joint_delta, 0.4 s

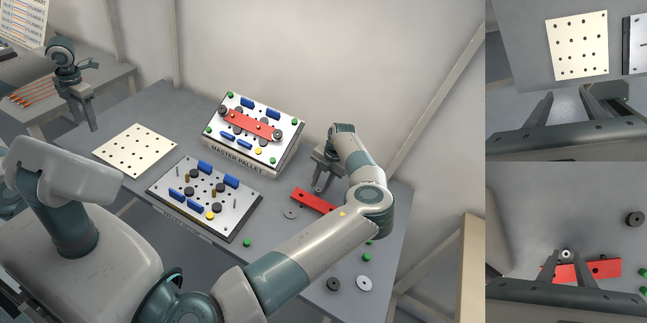R joints 104 30 -115 65 -71 79 -135, 754 -290 44, 0 -1 -100, -26 -97 0, 38. L joints 104 84 -76 120 106 -113 40, 399 493 186, 0 0 -100, 0 -100 0, 66. Torso joints 623. Base. Camera -45 -347 867, 64 31 -71, 52 -85 9

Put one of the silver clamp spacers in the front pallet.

R486500493502495481502500 L499501499501499501500500 T501 B500500500
